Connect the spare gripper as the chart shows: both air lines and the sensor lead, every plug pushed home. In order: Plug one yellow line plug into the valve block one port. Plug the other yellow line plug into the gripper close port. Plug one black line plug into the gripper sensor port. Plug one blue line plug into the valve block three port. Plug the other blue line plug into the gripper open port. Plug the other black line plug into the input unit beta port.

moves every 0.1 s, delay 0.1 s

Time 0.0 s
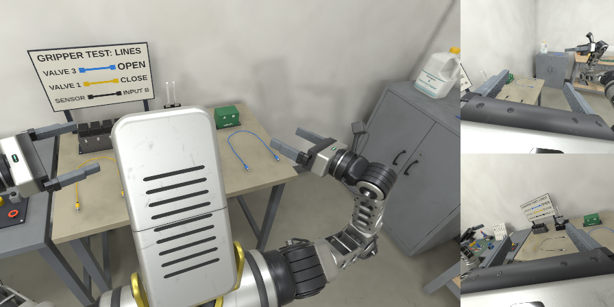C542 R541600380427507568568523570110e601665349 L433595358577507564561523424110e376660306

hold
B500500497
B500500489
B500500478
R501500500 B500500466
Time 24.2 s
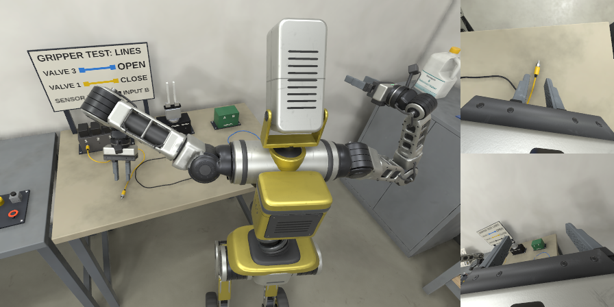C542 R614600463445507583582523552110e666665420 L412699423501589454400500498030e427599399

hold
hold
L500503498
L501508496
L501514492
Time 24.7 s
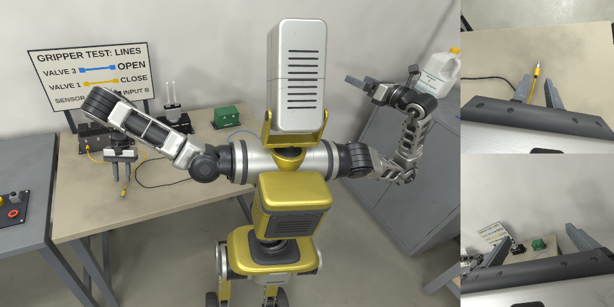C542 R614600462445507583582523552110e666665420 L412700422501589455400500498030e426600399

L501518489e499504506
L501518490e500503509
L500516492e500504507
L500512494e499504504
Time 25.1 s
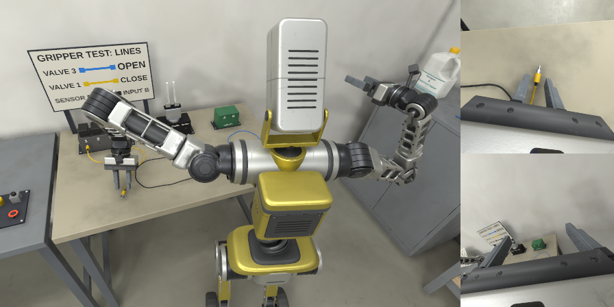C542 R614600462445507583582523553110e666665420 L413707419501589454400500498030e426602401

L500507496e499503503
L500503499
hold
hold
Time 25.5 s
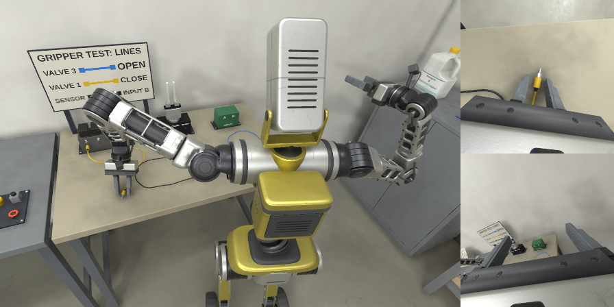C542 R614600462445507583582523552110e666665420 L413711416501589455400500498030e425603402

L500500500500500500470
hold
hold
hold
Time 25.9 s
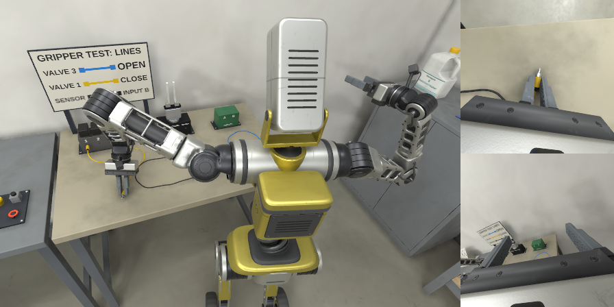C542 R614600462445507583582523552110e666665420 L413711416501589455400500498011e425603402

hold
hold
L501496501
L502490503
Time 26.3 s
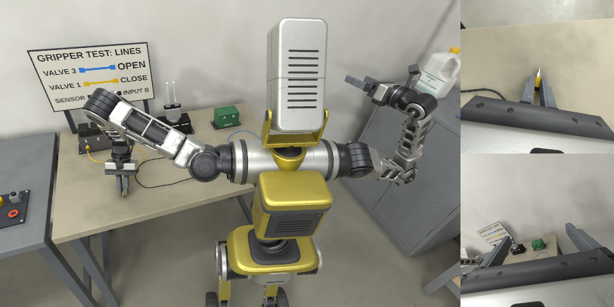C542 R614600462445507583582523552110e666665420 L413711417501589455400500498011e425603402

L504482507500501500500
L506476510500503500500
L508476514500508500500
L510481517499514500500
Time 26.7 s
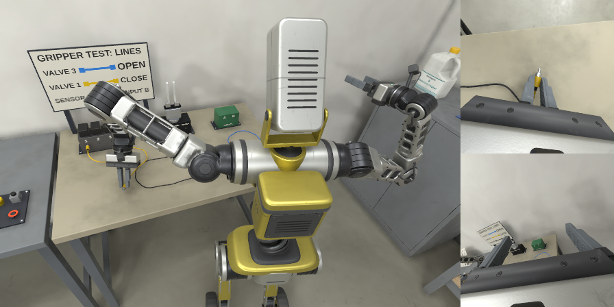C542 R614600462445507583582523552110e666665420 L415702420499589455400500502012e428598402

L511489521499522500500
L513495525500529499500
L514497528500533499500
L515498529500534500500
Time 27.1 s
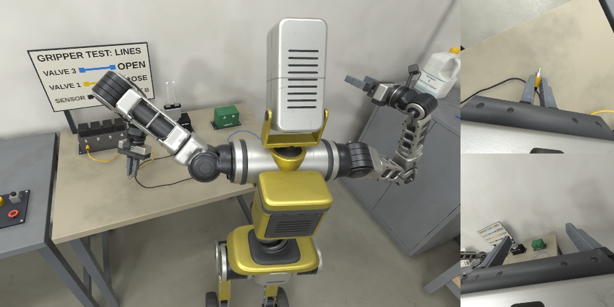C542 R614600462445507583582523552110e666665420 L420698430483589458407500538011e432593407

L515500529501535500500e507499513
L515500529501535500500e500505506
L516499530500534500500e495509503
L516499531500534499500e498507506
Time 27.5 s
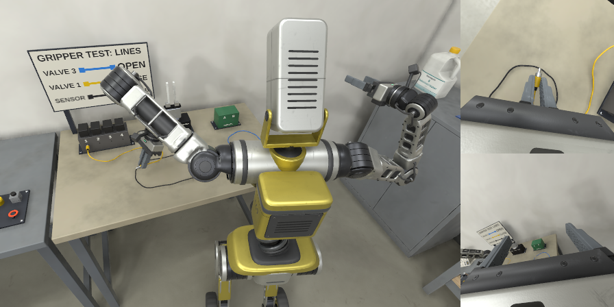C542 R614600462445507583582523552110e666665420 L427697443463589473440500580011e435593413

L516500530500535499500e497507504
L517499531501535500500e499505505
L518499531501534500500e499506505
L519499531500535500500e498507504
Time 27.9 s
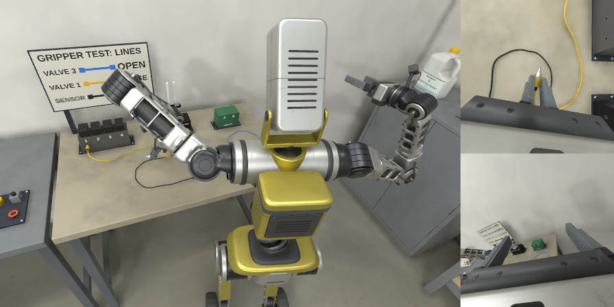C542 R614600462445507583582523552110e666665420 L435697457455589495489500599011e434596416

L519499531500535500500
L519499531501535499500
L520499531501535499500
L520500530500534500500
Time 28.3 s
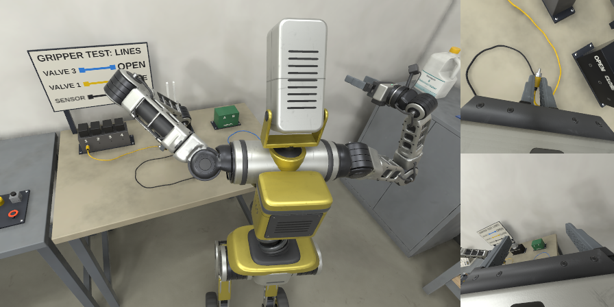C542 R614600463445507583582523552110e666665420 L442697469458589516536500593011e435597418

L521500530500534500500e496508502
L521499530501534500500e494509500
L518501527501531499500
L515502525500527500500
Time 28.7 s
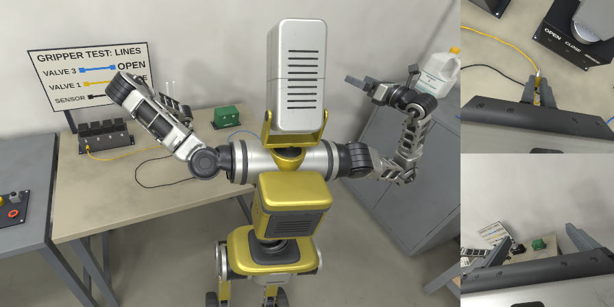C542 R614600462445507583582523553110e666665420 L453697484474589537582500558011e434600420

L509507522500519500500
L503510518500510500500
L499509512500504499500
L498507507
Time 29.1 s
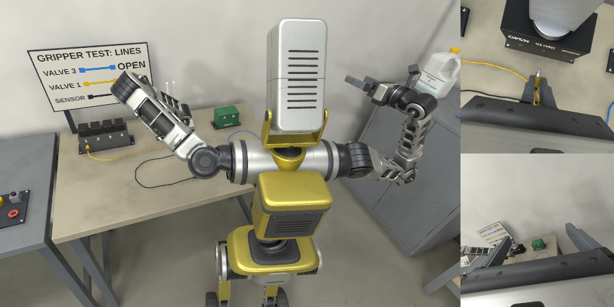C542 R614600463445507583582523552110e666665420 L456700492483589542593500536011e436601424

L498504503
hold
hold
hold
L499500503
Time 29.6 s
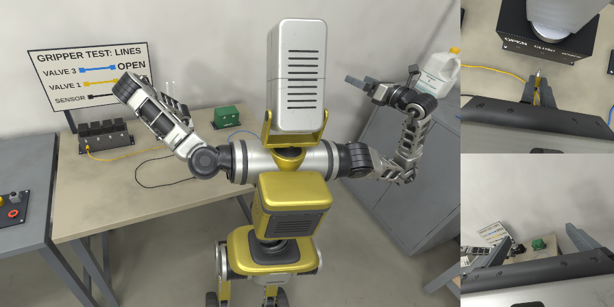C542 R614600462445507583582523552110e666665420 L455701494484589542593500536011e437603426

L497500506
L496500510
L495500513
L495500513
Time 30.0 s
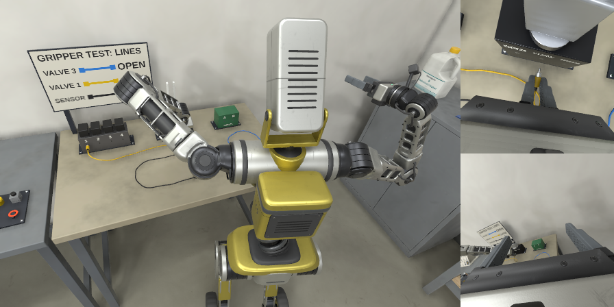C542 R614600462445507583582523552110e666665420 L454701497484589542593500536011e437603427

L495499512
L496499510
L497500508
L497499509501500501500
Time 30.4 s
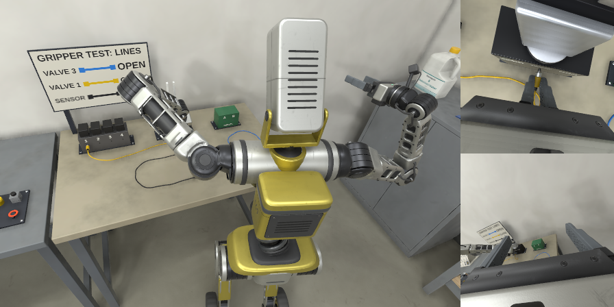C542 R614600462445507583582523552110e666665420 L452702501484590541593500536011e439604430

L496498510e499504502
L496498510e496507500
L496498511e496507499
hold
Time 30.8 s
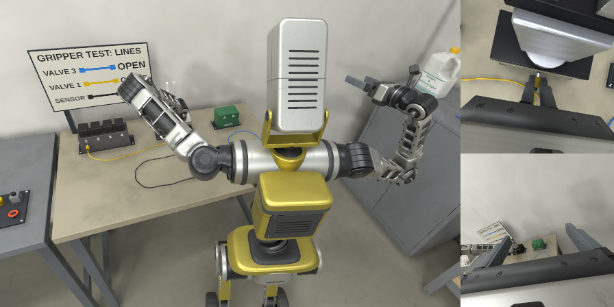C542 R614600462445507583582523553110e666665420 L452702503484590541593500536011e439605430

hold
hold
L498498506
L498498504
L499498502
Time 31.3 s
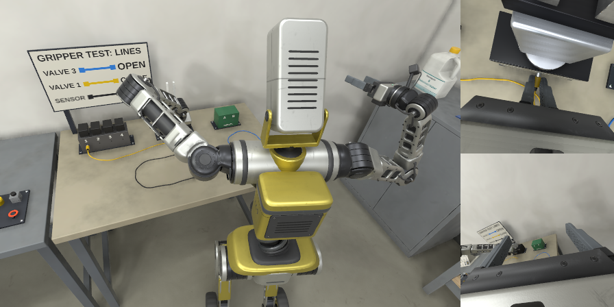C542 R614600462445507583582523552110e666665420 L451702503484590540593500536011e438606430

L500498500
hold
L501498499
hold
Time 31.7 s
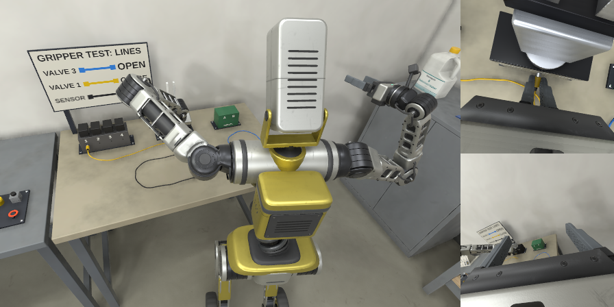C542 R614600463445507583582523552110e666665420 L451702503484589542593500536011e438606430

hold
L500500500
hold
hold
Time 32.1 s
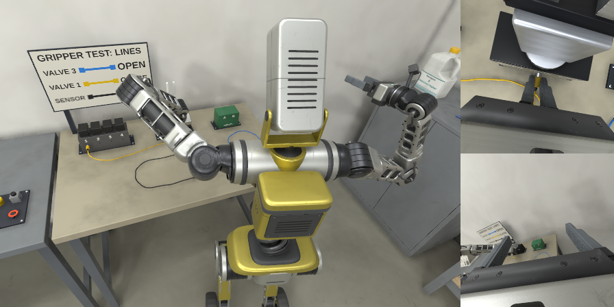C542 R614600462445507583582523552110e666665420 L451702503484589542593500536011e438606430

hold
L500500499500500500518
hold
hold
L500500500
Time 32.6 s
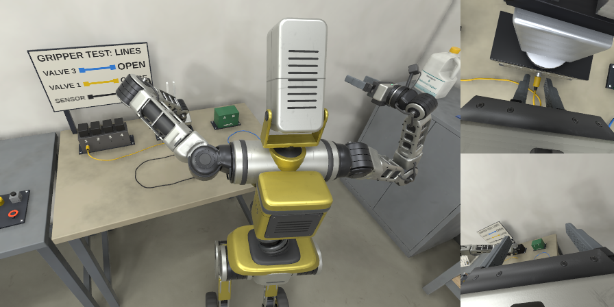C542 R614600462445507583582523552110e666665420 L451702503484589542593500536029e437606429

L501497499
L502492497
L502485494
L502477491
L497473486500504500500
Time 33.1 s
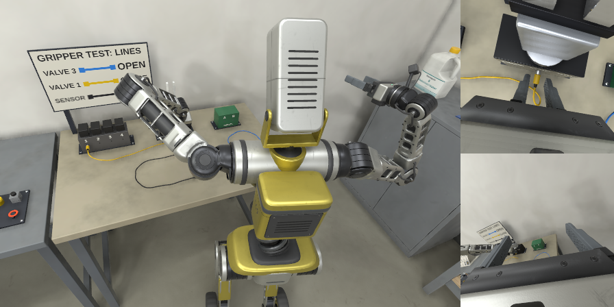C542 R614600463445507583582523552110e666665420 L452699502484589542593500536029e437604427

L483477479500511500500
L473486474500519500500
L477493475500525500500
L488498480500529500500
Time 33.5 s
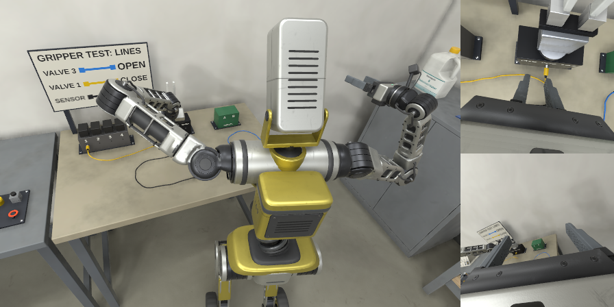C542 R614600462445507583582523553110e666665420 L446688493491589545598500521029e428603410

L502502485499532500500
L511505488499534501500
L516505490500536501500
L518506490500536500500
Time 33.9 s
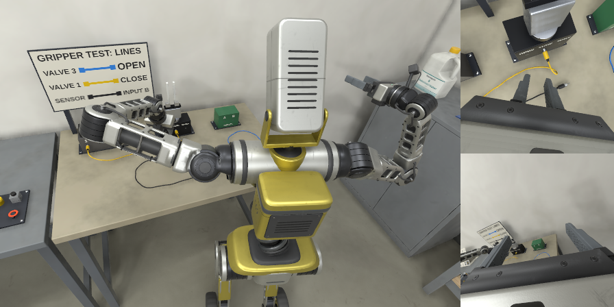C542 R614600462445507583582523553110e666665420 L445689485512589544596500474029e421613397

L519506490500536500500
L519506489501536500500
L518507489501536500500
L517509490500532500500
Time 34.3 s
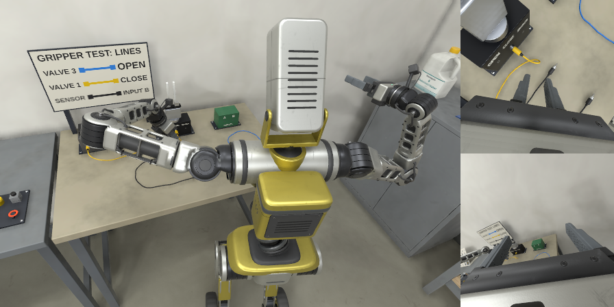C542 R614600462445507583582523552110e666665420 L452691481531589533573500432029e420618397

L516513494500524501500
L513516497500515500500
L509515500500507500500
L505512501
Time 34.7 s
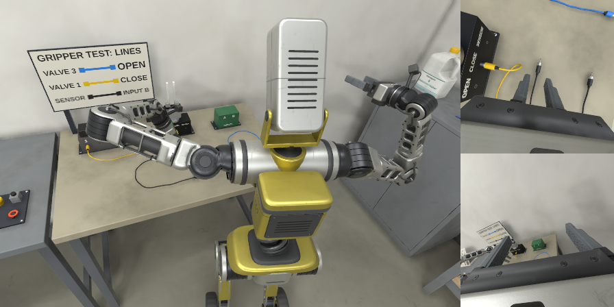C542 R614600463445507583582523552110e666665420 L460697478542589517537500407029e421618405

L502506501
hold
hold
L502504501
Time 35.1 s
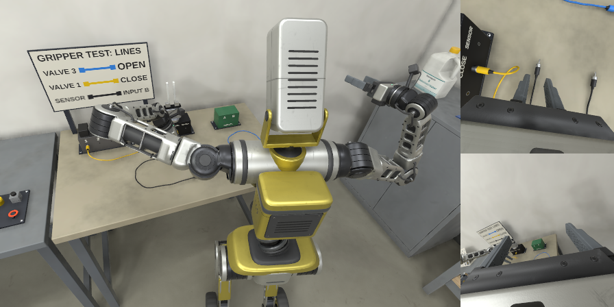C542 R614600462445507583582523552110e666665420 L462700478542589516536500407029e422618407

L505508502
L508514503500501500500e505498514
L510518504e508496520
L510518504e509496520
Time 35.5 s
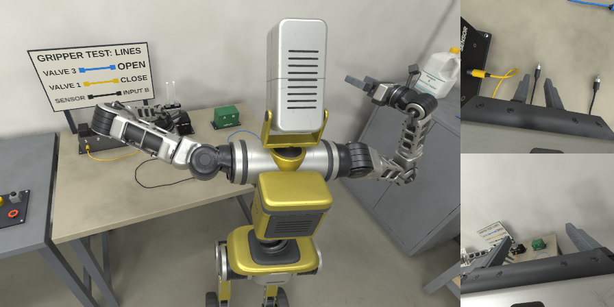C542 R614600462445507583582523552110e666665420 L463702479542589516536500407029e423618411

L508516503e507499516
L505511502e504501510
L503507501e503501507
Le502499503
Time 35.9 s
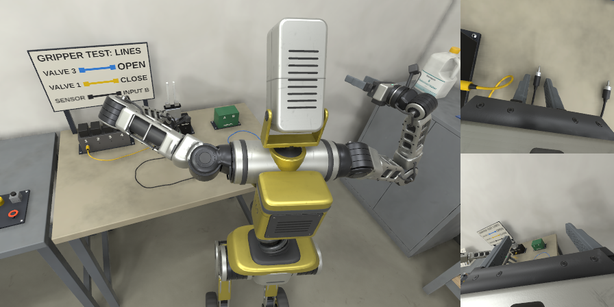C542 R614600462445507583582523552110e666665420 L467710480542589516535500406029e426617418

L500501500
L500500500
hold
L500500500500501500470
hold
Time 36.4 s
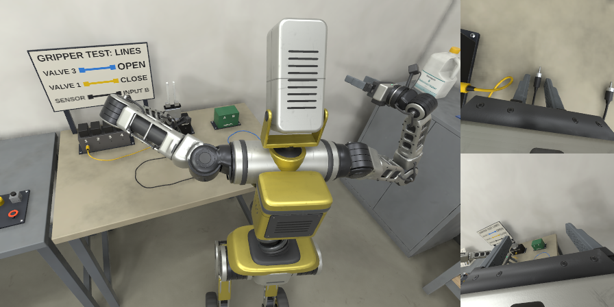C542 R614600462445507583582523552110e666665420 L468711480542589516535500406029e427617418

hold
hold
hold
hold
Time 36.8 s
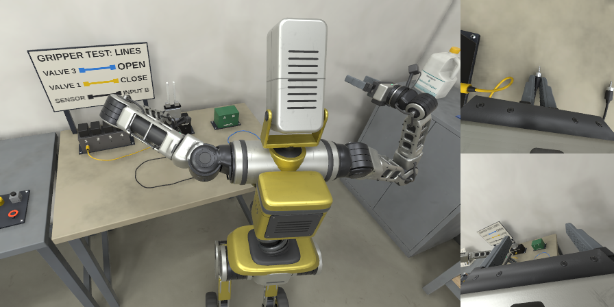C542 R614600462445507583582523552110e666665420 L468711481543589516534500406011e427617418

L500495500
L500489502500499500500
L501480504500498500500
L501474505500496500500
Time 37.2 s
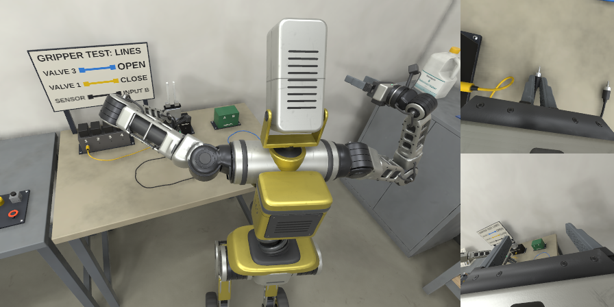C542 R614600463445507583582523552110e666665420 L468709481542589516535500406011e427616418

L501476506500489500500
L502482508500482500500
L502490510500474500500
L502495510500467500500
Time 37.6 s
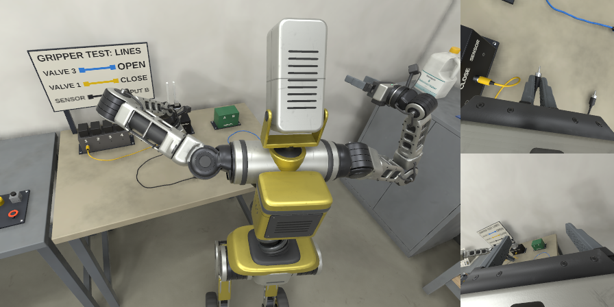C542 R614600462445507583582523552110e666665420 L468700483540589521546500411011e428608415

L502498510500464500500
L500498509500466500500
L499499506500476500500
L499499503500486500500e521486512
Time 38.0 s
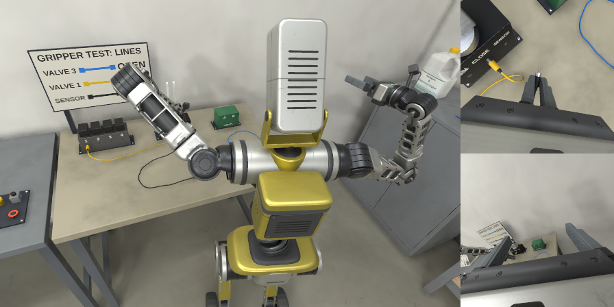C542 R614600462445507583582523552110e666665420 L469697488523589539586500449011e441592423

L500500501500491500500e509495505
L500500501500492500500e503499502
L500500502500492500500e500500501
L500500502499492500500e500501501
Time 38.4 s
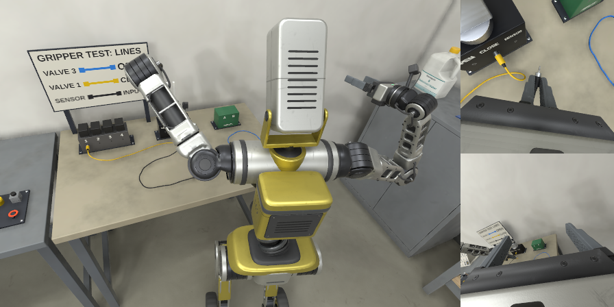C542 R614600462445507583582523552110e666665420 L469697489516589543593500464011e447589426

L500500502500492499500e500501500
L500499502500492500500
L500499502500491500500
L500500503500483500500e480517494
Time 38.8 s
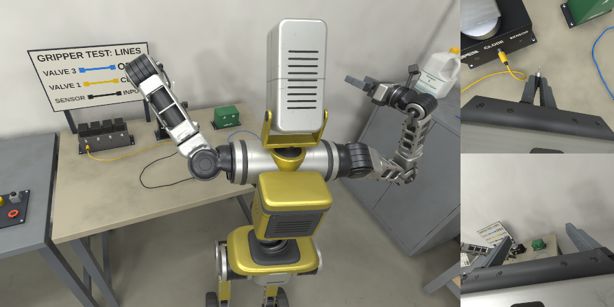C542 R614600463445507583582523552110e666665420 L469697490511589544597500476011e447589426

L500499506500472500500e474527495
L498498508501467500500e482527502
L498500508501469500500e493523510
L497505510500477500500e500518514
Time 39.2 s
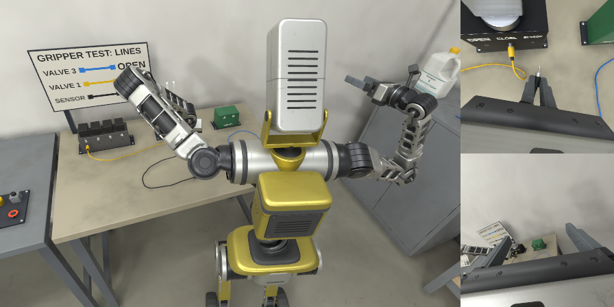C542 R614600462445507583582523553110e666665420 L469697491497589545600500506011e439599425

L496510511500486500500
L496510510500493500500
L497508508
L499505505
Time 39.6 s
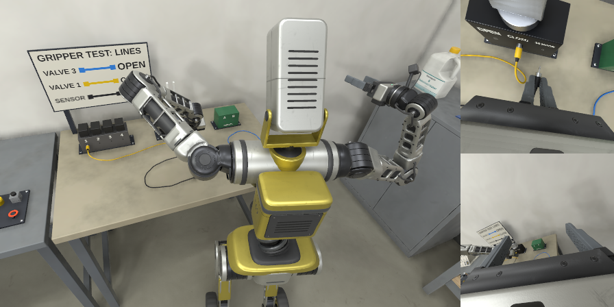C542 R614600463445507583582523552110e666665420 L467699496484589543594500535011e440605431

hold
hold
L499500502
L497500507
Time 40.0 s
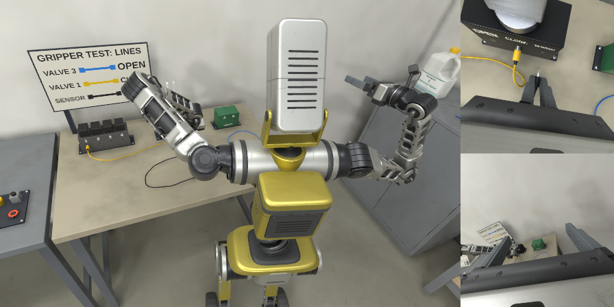C542 R614600462445507583582523552110e666665420 L467701498483589543593500536011e440605432

L495500512
L494500515
L495500513
L495500511
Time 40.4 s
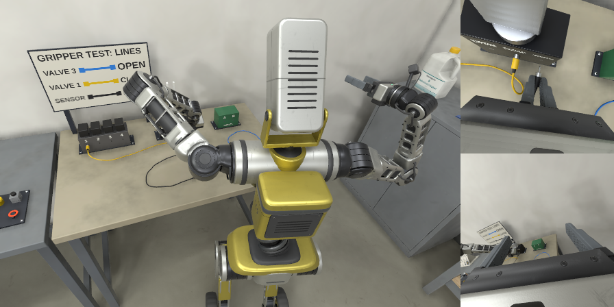C542 R614600462445507583582523552110e666665420 L465701501483589542593500536011e442606434

L496500509
L497499508
L496500509
L496500510
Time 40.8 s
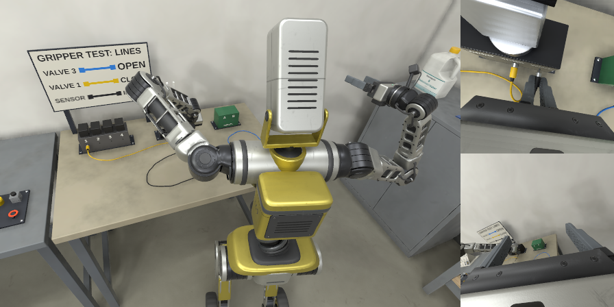C542 R614600462445507583582523552110e666665420 L463701506484589542593500536011e443607435

L496500511501500500500
L496500511
L497500508
hold
